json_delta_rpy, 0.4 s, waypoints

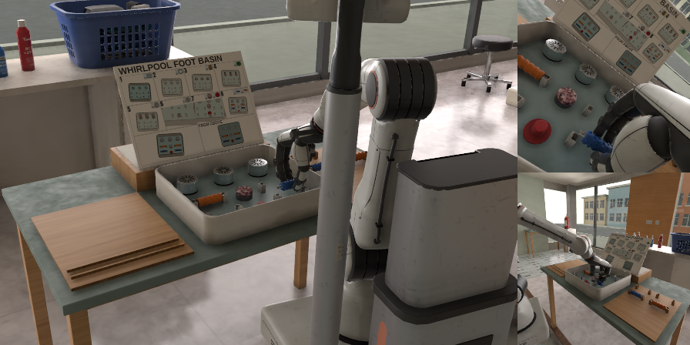R 502 -33 68, 4 0 -100, 98 19 4, 21, tips 21 46 176, 33 88 178, 9 88 177, -14 60 80, -31 60 73. Base. Camera -795 582 754, 84 -34 -42, -36 -93 2

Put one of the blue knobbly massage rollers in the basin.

{"arm": {"position": {"x": -0.7, "y": 1.6, "z": -13.1}, "rotation": {"roll": 0.5, "pitch": 0.4, "yaw": 0.1}, "grip": 0.05, "thumb": {"thumb_x": 1.0, "thumb_y": 11.0, "thumb_z": -3.0}, "index": {"index_x": -0.7, "index_y": -5.0, "index_z": -1.0}, "middle": {"middle_x": -0.3, "middle_y": -5.2, "middle_z": -1.9}, "ring": {"ring_x": -0.3, "ring_y": 0.4, "ring_z": -0.4}, "little": {"little_x": 0.5, "little_y": -0.1, "little_z": 0.0}}}
